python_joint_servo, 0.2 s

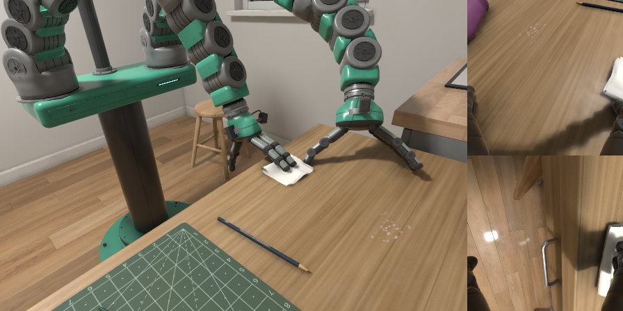R joints -32 17 8 25 99 -6 -86, 685 25 715, 43 -1 -90, 90 -2 43, 126, tips 0 -102 125, 12 102 129, -12 102 129. L joints -12 25 12 10 38 18 -7, 887 103 767, 36 -53 -77, -88 -47 -9, 126, tips 0 102 125, 12 -102 129, -12 -102 129. Camera 1058 -408 1099, -63 59 -51, 71 70 -6
right.servo_j([-0.558, 0.295, 0.140, 0.436, 1.736, -0.106, -1.492])
right.gripper.move(0.126)
right.move_thumb(0.000, -0.102, 0.125)
right.move_index(0.012, 0.102, 0.129)
right.move_middle(-0.012, 0.102, 0.129)
left.servo_j([-0.204, 0.428, 0.216, 0.180, 0.663, 0.318, -0.121])
left.gripper.move(0.126)
left.move_thumb(0.000, 0.102, 0.125)
left.move_index(0.012, -0.102, 0.129)
left.move_middle(-0.012, -0.102, 0.129)

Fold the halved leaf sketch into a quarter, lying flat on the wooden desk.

right.servo_j([-0.574, 0.296, 0.161, 0.433, 1.759, -0.110, -1.544])
right.move_index(0.012, 0.102, 0.128)
right.move_middle(-0.012, 0.101, 0.129)
left.servo_j([-0.208, 0.429, 0.216, 0.181, 0.668, 0.313, -0.128])
left.move_thumb(0.000, 0.102, 0.126)
left.move_index(0.012, -0.102, 0.128)
left.move_middle(-0.012, -0.102, 0.128)
